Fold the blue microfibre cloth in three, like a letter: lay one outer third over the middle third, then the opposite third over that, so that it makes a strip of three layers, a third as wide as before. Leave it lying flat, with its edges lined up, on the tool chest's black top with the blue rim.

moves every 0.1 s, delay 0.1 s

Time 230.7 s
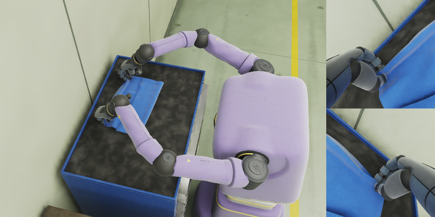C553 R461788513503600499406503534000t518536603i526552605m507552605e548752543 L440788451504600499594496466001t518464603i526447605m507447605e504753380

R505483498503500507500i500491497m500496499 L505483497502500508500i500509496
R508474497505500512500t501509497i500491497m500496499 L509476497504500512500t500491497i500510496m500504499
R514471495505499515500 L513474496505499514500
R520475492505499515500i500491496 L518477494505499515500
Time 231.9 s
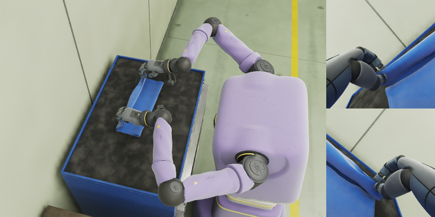C553 R483777504452586516418450528000t518537603i526551606m507551606e562748558 L462776442452587515582550473001t518464603i526447607m507447607e509751352

R510512497 L508511495m500507497
hold
hold
hold
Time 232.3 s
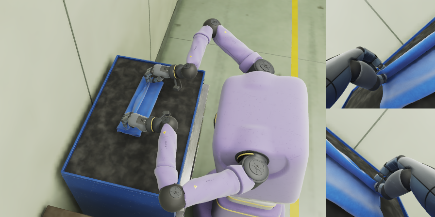C553 R487781503451585516419448527000t518537603i526551606m507551606e561750558 L465780440450585516581552473001t518464603i526447607m507447607e510754350

R497496501t501507497i500492496m500496498 L498496500t500492497i500510496m500506498
R494494501t500499500i500498499m500501500 L496493501t500501500i500504498m500501499
R499494500499500498500t499490502i500504500m500505500 L501494500499500498500t499510502i500498500m500497500
R507495498498500494500t499486503i500507501m500507501 L507495497499500494500t499513502i500495500m500495500
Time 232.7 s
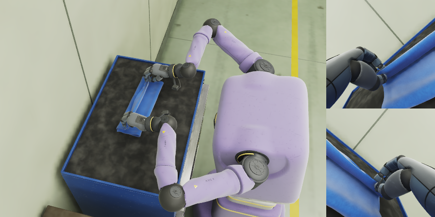C553 R486780503451586516419449527001t517535603i526551606m507551606e561749558 L464779440451586515581551473002t518465604i526447607m507447607e510753350

R513493496496500489500t499483502i500510501m500510501 L513493495497500489500t499517502i500490500m500490500
R516488494495500485500t500490501m500507501 L517489494495500485500t499511501i500493500m500493500
R514480495495500483500i500504500 L516480496494500483500t500505500i500497500m500497500
R511475496495499483500i500501500m500501500e503482494 L512475499495500483500e500489505
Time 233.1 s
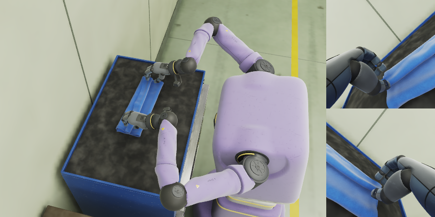C553 R491776501467594511411466530026t517519606i526561607m507561607e562744557 L470776438467594510589534471027t516481606i526439607m507439607e511747350

R507482498496499490500 L507482500497500490500e501486508
L503493500498500496500e501490504
L502496500e501495502
hold
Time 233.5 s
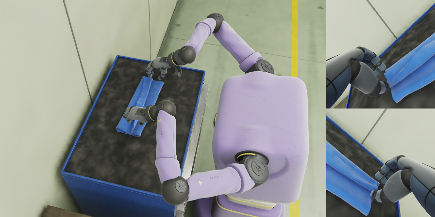C553 R494771500479598506407478530027t517519606i526561607m507561607e563740556 L473770438479598506593521470026t517481606i526439607m507439607e512743352

hold
hold
hold
hold
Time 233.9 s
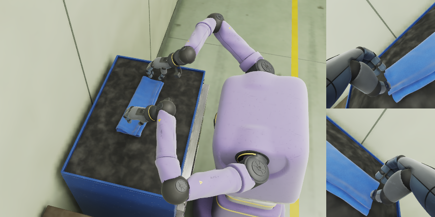C553 R494771500479598506407478530027t517519606i526561607m507561607e564741556 L473770438480598506593521470026t517481606i526439607m507439607e512743352

hold
hold
R503488505500500498500t500489500i500511500m500511500 L502488494500500498500t500512500i500488500m500488500
R506476510499500496500t500477500i500523500m500519501 L502476487499500496500t500524500i500476500m500481501
R510466514498500494500t501475499i500528500m500527500 L502466482499500495500t500525499i500472500m500473500
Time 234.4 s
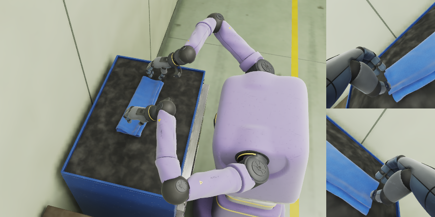C553 R494768502481598506407480531039t517513606i526568607m507568607e565739557 L473767436481598506593519469039t517487606i526432607m507432607e513741350

R512463517498500494500m500520499 L502463480498500494500m500480499
R512463516499500494500t500489498 L501463482498500494500t500510498
R511465513499500494500 L501466485498500495500
R509471510499500495500 L503471487499500496500e506487501
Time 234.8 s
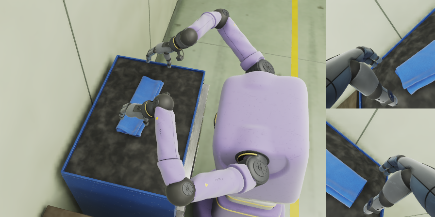C553 R499754508489599504406488531083t517492605i526591607m507591607e569735558 L473754429489599504594512469082t517508605i526409607m507409607e515737349

R507480508499500497500 L504478490499500497500
R504489504 L503487494
R502496501
hold
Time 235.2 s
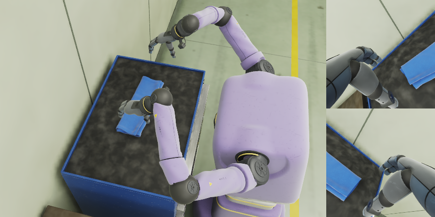C553 R501746511494600502405494531083t517489604i526592607m507592607e571732558 L474745425494600502595507469082t517511604i526408607m507408607e518733348

hold
hold
hold
hold
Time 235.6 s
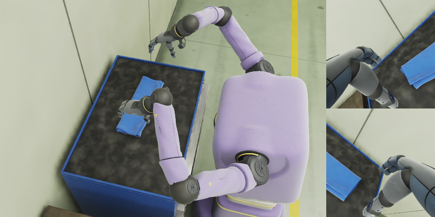C553 R501746511494600502405494531083t517489604i526592607m507592607e571732558 L474745425494600502595507469082t517511604i526408607m507408607e518733348

hold
hold
hold
hold
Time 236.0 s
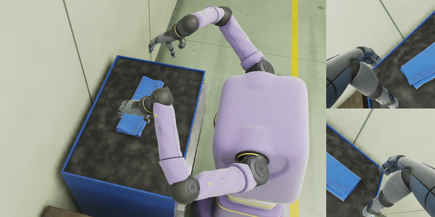C553 R501746511494600502405493531083t517489604i526592607m507592607e571732558 L474745425494600502595507469082t517511604i526408607m507408607e518733348

done
